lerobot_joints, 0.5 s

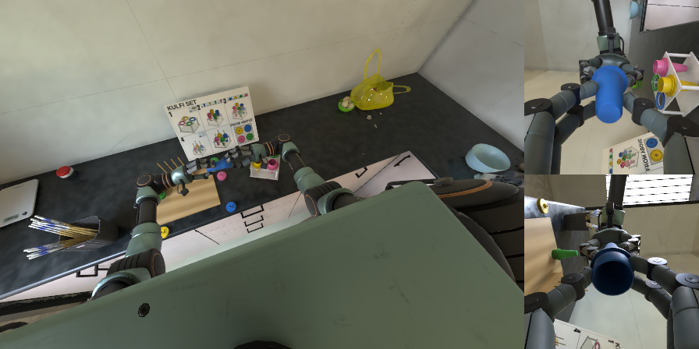R joints 22 3 55 92 -94 -103, 510 -28 251, -4 100 1, 1 -1 100, 34, tips 0 -26 146, 12 25 147, -12 24 147. L joints 19 4 58 94 -92 -102, 509 43 249, 1 -100 0, 0 0 -100, 21, tips 0 19 146, 12 -21 147, -12 -18 146. Torso joints 939. Base. Head -20 61. Camera 116 -22 832, 45 -16 -88, -33 -94 0
{"right_j1.pos": 21.9, "right_j2.pos": 2.7, "right_j3.pos": 54.8, "right_j4.pos": 92.0, "right_j5.pos": -94.0, "right_j6.pos": -103.1, "right_grip.pos": 27, "right_thumb_x.pos": 0.0, "right_thumb_y.pos": -26.1, "right_thumb_z.pos": 145.6, "right_index_x.pos": 11.5, "right_index_y.pos": 24.8, "right_index_z.pos": 146.7, "right_middle_x.pos": -11.5, "right_middle_y.pos": 24.4, "right_middle_z.pos": 146.7, "left_j1.pos": 19.2, "left_j2.pos": 4.4, "left_j3.pos": 58.5, "left_j4.pos": 94.0, "left_j5.pos": -92.0, "left_j6.pos": -102.2, "left_grip.pos": 17, "left_thumb_x.pos": 0.0, "left_thumb_y.pos": 18.9, "left_thumb_z.pos": 145.9, "left_index_x.pos": 11.5, "left_index_y.pos": -20.9, "left_index_z.pos": 146.9, "left_middle_x.pos": -11.5, "left_middle_y.pos": -18.1, "left_middle_z.pos": 146.4, "t1.pos": 938.6, "forward.pos": 0.0, "left.pos": 0.0, "turn_left.pos": 0.0, "pan.pos": -19.5, "tilt.pos": 61.3}

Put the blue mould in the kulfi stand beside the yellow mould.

{"right_j1.pos": 21.9, "right_j2.pos": 2.6, "right_j3.pos": 54.8, "right_j4.pos": 92.0, "right_j5.pos": -94.0, "right_j6.pos": -103.0, "right_grip.pos": 15, "right_thumb_x.pos": 0.0, "right_thumb_y.pos": -13.9, "right_thumb_z.pos": 142.3, "right_index_x.pos": 11.5, "right_index_y.pos": 15.7, "right_index_z.pos": 144.6, "right_middle_x.pos": -11.5, "right_middle_y.pos": 15.5, "right_middle_z.pos": 144.6, "left_j1.pos": 19.2, "left_j2.pos": 4.4, "left_j3.pos": 58.5, "left_j4.pos": 93.9, "left_j5.pos": -92.0, "left_j6.pos": -102.2, "left_grip.pos": 32, "left_thumb_x.pos": 0.0, "left_thumb_y.pos": 28.6, "left_thumb_z.pos": 145.8, "left_index_x.pos": 11.5, "left_index_y.pos": -29.0, "left_index_z.pos": 146.9, "left_middle_x.pos": -11.5, "left_middle_y.pos": -27.7, "left_middle_z.pos": 146.4, "t1.pos": 938.7, "forward.pos": 0.0, "left.pos": 0.1, "turn_left.pos": 0.0, "pan.pos": -19.5, "tilt.pos": 61.3}
